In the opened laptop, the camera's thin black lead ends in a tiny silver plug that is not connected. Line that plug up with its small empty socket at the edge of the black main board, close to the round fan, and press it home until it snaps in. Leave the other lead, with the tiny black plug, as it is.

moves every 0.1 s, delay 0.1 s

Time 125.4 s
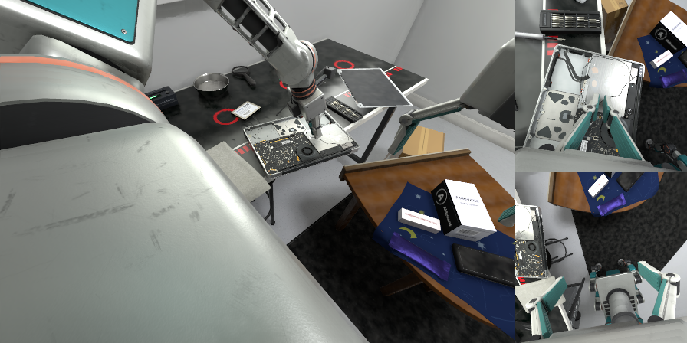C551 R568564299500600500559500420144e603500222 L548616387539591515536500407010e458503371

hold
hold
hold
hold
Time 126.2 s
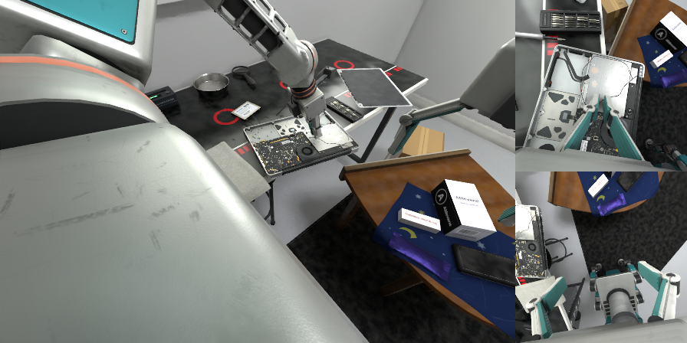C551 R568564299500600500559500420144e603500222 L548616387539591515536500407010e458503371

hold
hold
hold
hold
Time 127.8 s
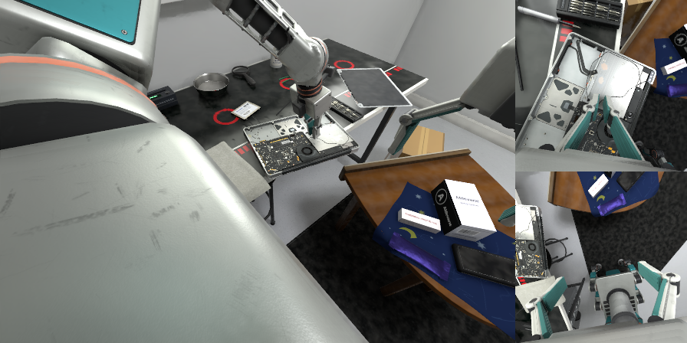C551 R568564299500600500559500420144e603500222 L546616388527595518556499417011e459506373

L497502500497490505500e507506502
L498503500
L499503500
L500502500
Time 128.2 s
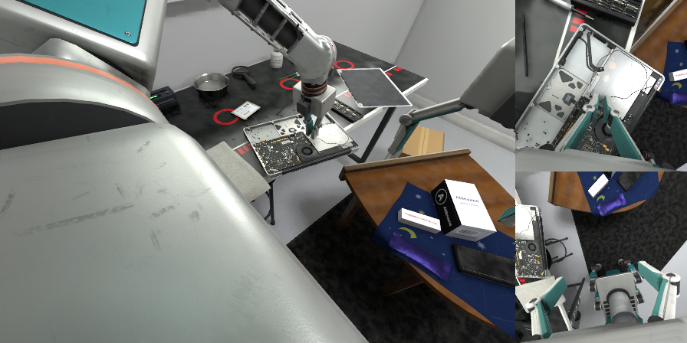C551 R568564299500600500559500420144e603500223 L545617388519597517566500425011e462507373

L500502500
hold
hold
hold
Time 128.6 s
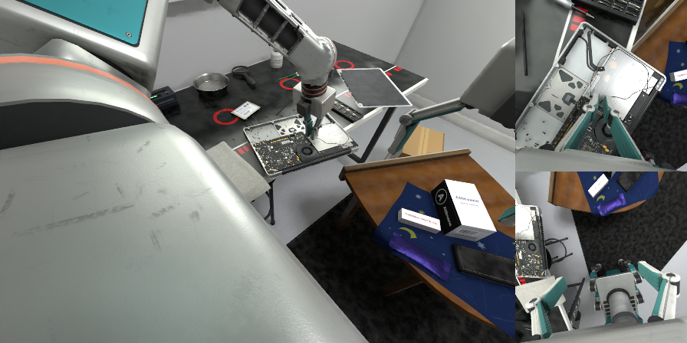C551 R568564299500600500559500420144e603500222 L545617388519597517567500426011e462508373

hold
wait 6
L501500500500500500497
hold
hold
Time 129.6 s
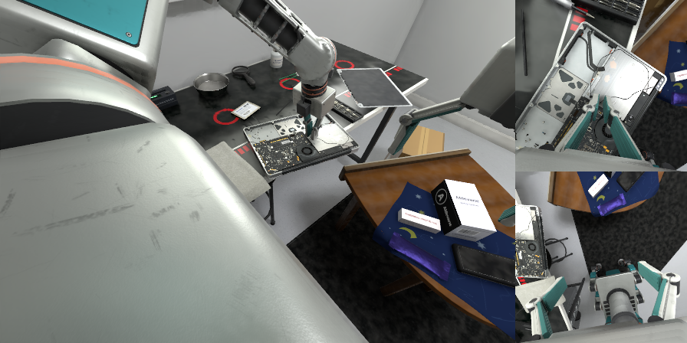C551 R568564299500600500559500420144e603500222 L545617388519597517567500426011e462508373

hold
hold
hold
hold
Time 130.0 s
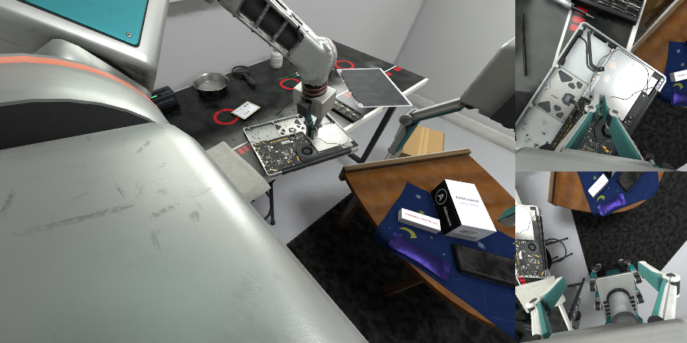C551 R568564299500600500559500420144e603500222 L545617388519597517567500426007e463508373

hold
hold
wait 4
L500500501500500500503
hold
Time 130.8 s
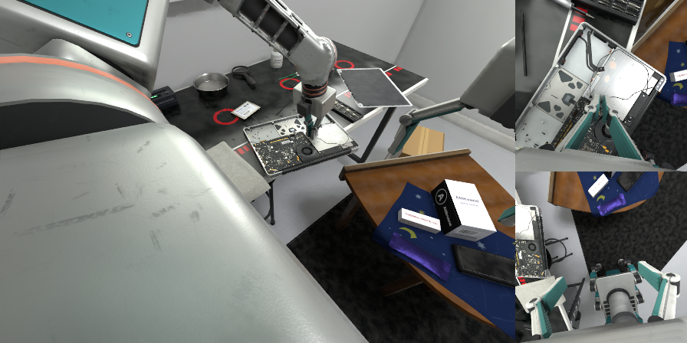C551 R568564299500600500559500420144e603500222 L545617388519597517567500426007e463508373

L500501500
L500501500
hold
hold
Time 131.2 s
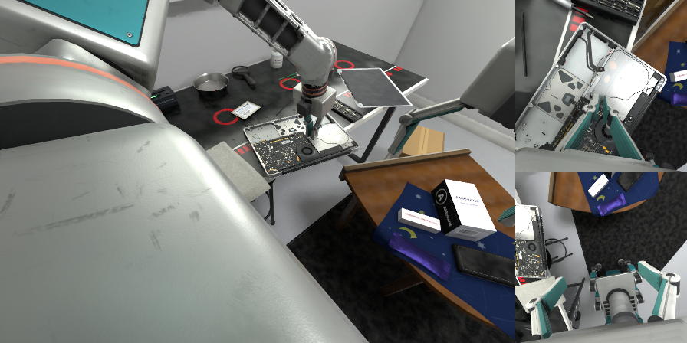C551 R568564299500600500559500420144e603500222 L545618388519597517567500426009e463508373

hold
L500500500500500500503
L500500500500500500503
L500501500500500500503
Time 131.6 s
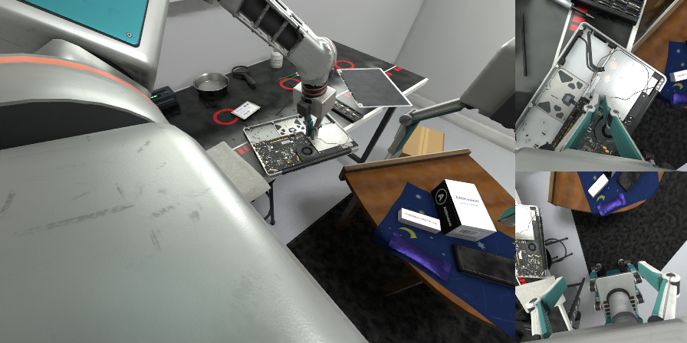C551 R568564299500600500559500420144e603500222 L545617388519597517567500425012e463508373

L500501500500500500496
hold
L500501500500500500495
hold
hold
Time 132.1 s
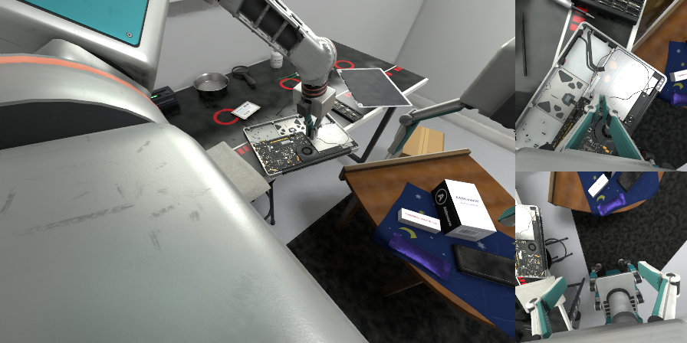C551 R568564299500600500559500420144e603500222 L545618388519597517567500425007e463508373

L500500500501500500504
hold
hold
hold
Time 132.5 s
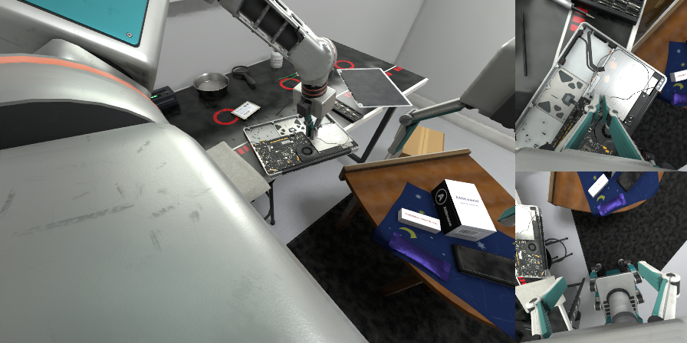C551 R568564299500600500559500420144e603500222 L545618388519597518567501425009e463508373

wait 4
L500500500500500500497
hold
hold
hold
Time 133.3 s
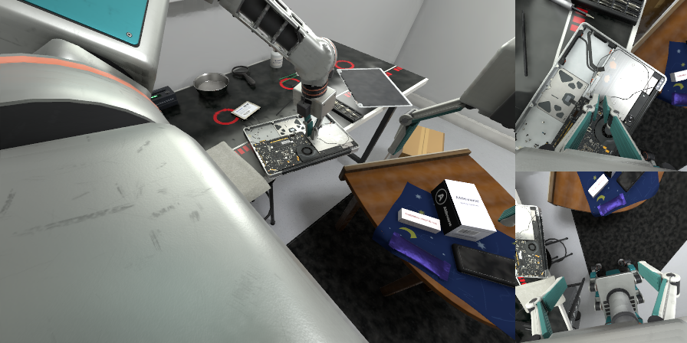C551 R568564299500600500559500420144e603500222 L545618388519597518567501425007e463508373

L500500500
hold
hold
hold
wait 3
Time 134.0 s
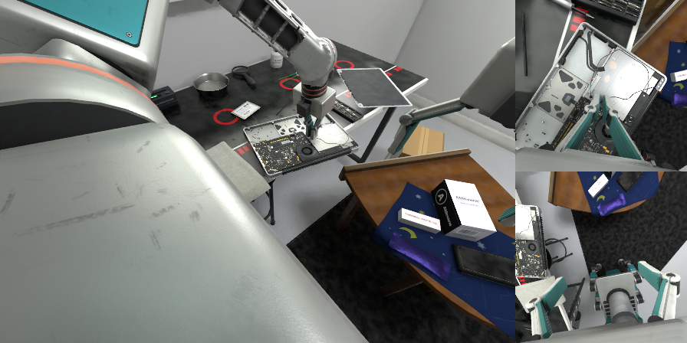C551 R568564299500600500559500420144e603500222 L545618388519597518567501425007e463508373

hold
hold
hold
L500499500
